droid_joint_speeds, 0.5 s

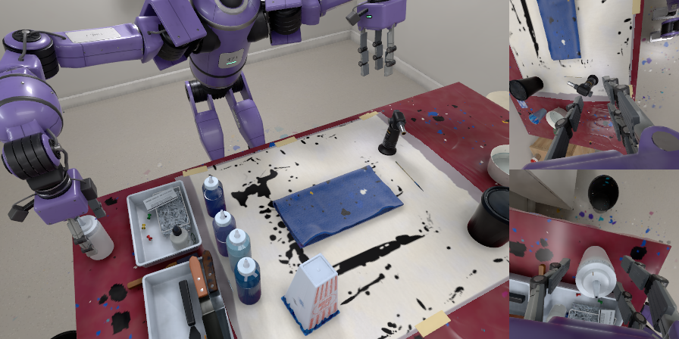R joints 80 104 -54 85 -77 82 95, 550 -541 81, 0 0 -100, -100 0 0, 90. L joints 99 103 -33 127 104 -100 152, 482 290 261, 26 7 -96, -96 -13 -27, 44. Torso joints 330. Camera 1089 -334 708, -64 26 -72, 40 92 -3

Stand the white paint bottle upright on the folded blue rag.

[-0.02, -0.01, -0.01, 0.00, 0.00, -0.03, 0.00, 0.61, 0.00, 0.00, 0.00, 0.00, 0.00, 0.00, 0.00, 0.66, 0.000]
